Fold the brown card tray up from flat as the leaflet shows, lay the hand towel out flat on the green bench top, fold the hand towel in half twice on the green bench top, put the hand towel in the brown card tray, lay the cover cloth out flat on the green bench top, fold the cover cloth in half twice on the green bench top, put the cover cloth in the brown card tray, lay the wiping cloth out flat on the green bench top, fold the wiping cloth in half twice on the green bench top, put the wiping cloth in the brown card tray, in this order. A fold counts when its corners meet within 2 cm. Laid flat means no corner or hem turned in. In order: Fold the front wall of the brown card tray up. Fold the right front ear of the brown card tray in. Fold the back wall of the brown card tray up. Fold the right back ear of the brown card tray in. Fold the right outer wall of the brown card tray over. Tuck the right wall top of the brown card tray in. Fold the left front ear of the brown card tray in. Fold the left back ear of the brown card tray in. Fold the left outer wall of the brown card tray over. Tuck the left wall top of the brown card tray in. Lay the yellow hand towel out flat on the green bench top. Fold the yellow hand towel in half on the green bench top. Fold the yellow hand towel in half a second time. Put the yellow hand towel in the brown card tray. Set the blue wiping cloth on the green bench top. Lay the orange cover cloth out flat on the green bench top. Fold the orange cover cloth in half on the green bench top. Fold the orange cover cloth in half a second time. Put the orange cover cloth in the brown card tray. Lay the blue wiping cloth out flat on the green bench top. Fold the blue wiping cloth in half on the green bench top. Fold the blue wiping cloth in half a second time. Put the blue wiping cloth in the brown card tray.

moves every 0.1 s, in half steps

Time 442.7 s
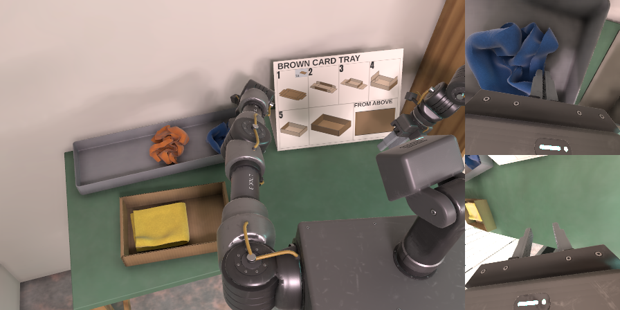C552 R608760459450586495581549533041e685690418 L504795499491596526597502526002e503708424

L494504498
hold
hold
L498504499
hold
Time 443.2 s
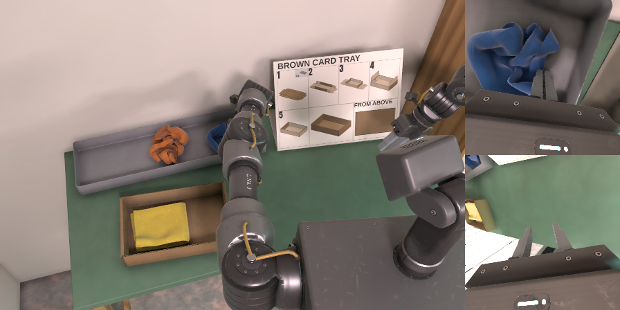C552 R608760459450586495581549533041e685690418 L503795499491596526597502526002e502708424

hold
L498488499501498498500
L500468497
L498440499505498497500
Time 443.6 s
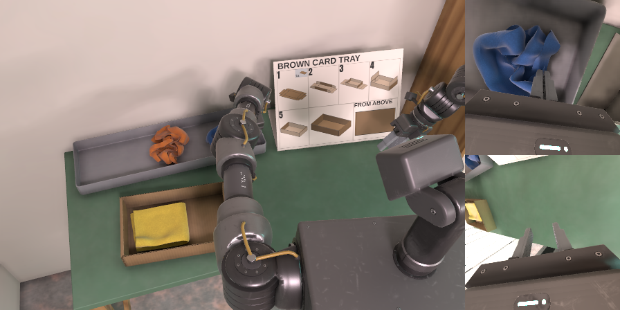C552 R608760459450586495581549533041e685690418 L503791499491596527596502527002e498705424

L500422497507498495500
L497412495508498497500
L498416493507498495500
L498432493505498497500
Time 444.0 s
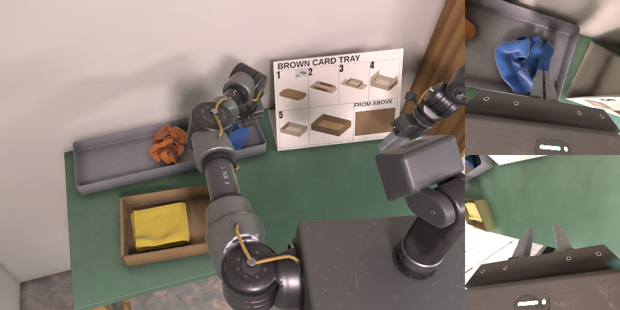C552 R608760459450586495581549533041e685690418 L503774498493594533596497529002e483694423

L498452496503500497500
L498476499501500498500
hold
hold
hold
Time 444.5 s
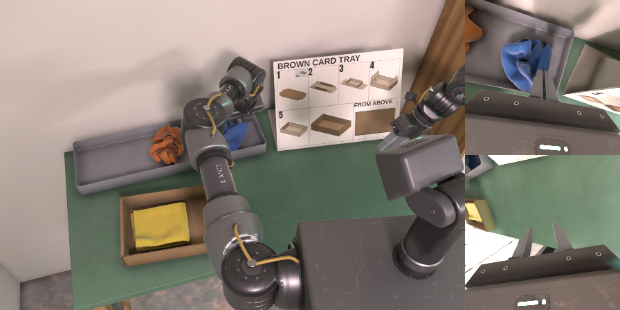C552 R608760459450586495581549533041e685690418 L502770498494594534596496529002e480690422

L501500498
L501496498501500498500
R500498497502496504500 L500484497503496497500
R500494497503494505500 L498470499505494497500
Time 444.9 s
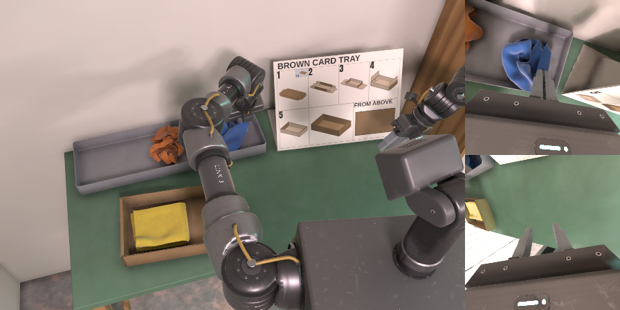C552 R607760459449586495580549534041e685690418 L503769498494594534595495529002e478690422

R500494497505492507500 L498462499507492495500
R500492497506490508500 L500460497507490495500
R501494496508488509500 L500456494507490495500
R501492496508488509504 L500452494508488494500
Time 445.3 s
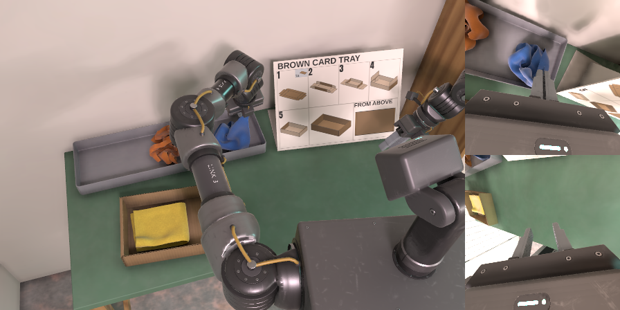C552 R608759458444583495574552542041e687691416 L502760497495592539593490536002e474686420

R501494496506488511500 L502450494508488494500
R501492496508488512500 L502446494509486492500
R501492496509486514500 L504440490509486492500
R500490494512484513500 L502436486509484489500
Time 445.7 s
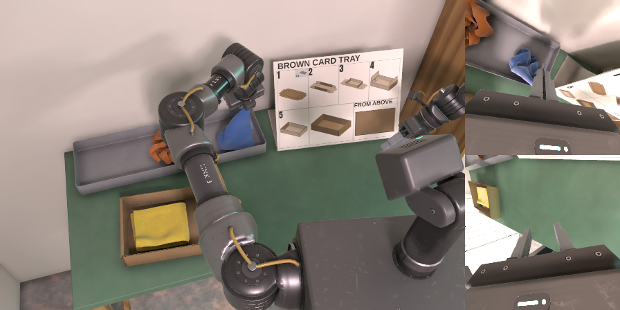C552 R608757458439579494566555551045e691692414 L503750496495590544589484543002e469681418

R499490492512484513500 L502430483509482489500e476460485
R499488492512484516500 L502424483511480488500e479444482
R498488493514482517500 L504420480509478487500e485428481
R500486494515480519504 L507414477507476485500e487424478
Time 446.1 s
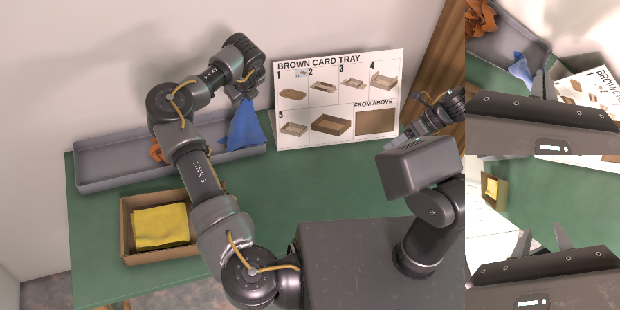C552 R607755456431572493552556565045e694694411 L503733492496586550579472555002e464671415

R498486493517480520500 L511410472506476484500e494422476
R498488490517482520500 L515406471507474482500e501414472
R497484492520482520500 L522398469506472481500e509404465
R497480492520480520500 L527394465506470481500e517404465
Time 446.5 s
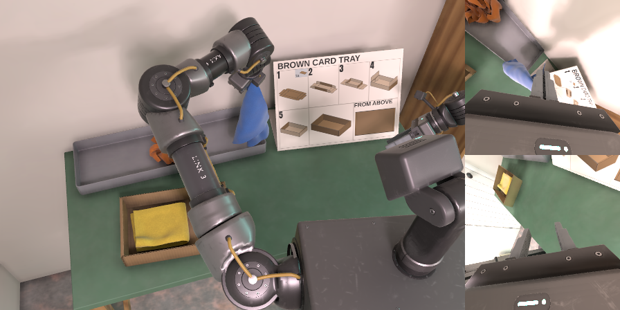C552 R607752455422563492534553578049e697696408 L507714486497584554563460566002e464653409

R497482492520480523500 L533396462506470478500e523404459
R495482493520480523500 L534398461506470478500e527404454
R494486492521482521500 L535414456504472480500e528414453
R491482492523484523505 L542424452503472481500e528426458
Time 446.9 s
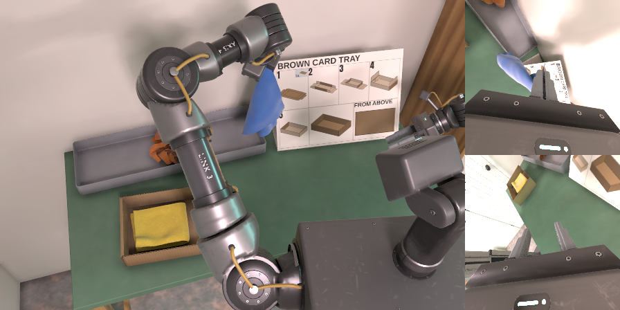C552 R606749453415552489516544588049e699698406 L514694477498582557542449575002e468635400

R491484492521484521500 L543440450501474480500e526442464
R491482492521486521503 L545452449499478480500e525448466
R487484494520486520500 L545462449497480482500
R485484493520488520500 L547466446496480483500
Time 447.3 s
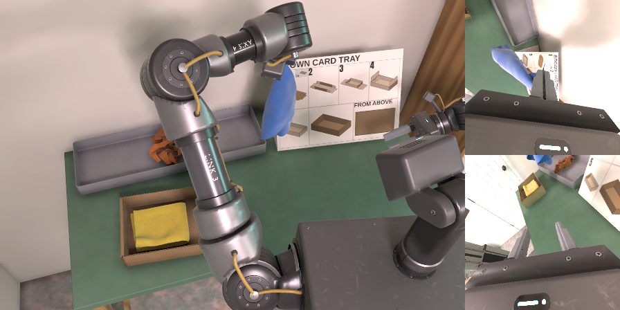C552 R604745452410541487501532595052e701701405 L523685467499583556523445580002e473624393

R487484494518490519500 L550470445495482485500e528468477
R490484494518490519500 L552474447495484485500e533458468
R490486494517490517500 L552476447495484488500
R490486494515492516503 L550478448494486489500
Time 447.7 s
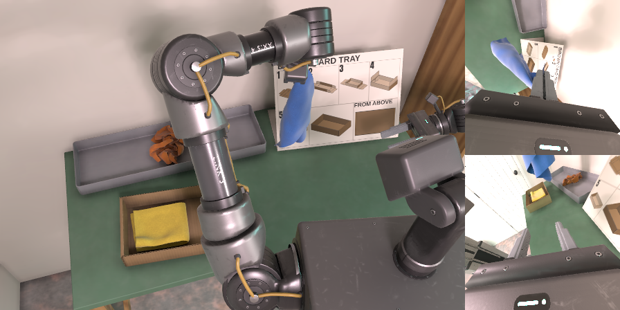C552 R601742450406531485491519598052e701703404 L534679456501584554508446584002e479617388

R488488495514494515500 L548482454494488489500
R490488496512496513500 L544488459494490489500
R490488496511496512500 L540492460492490491500
R493488496512496511500 L540492460494492492500
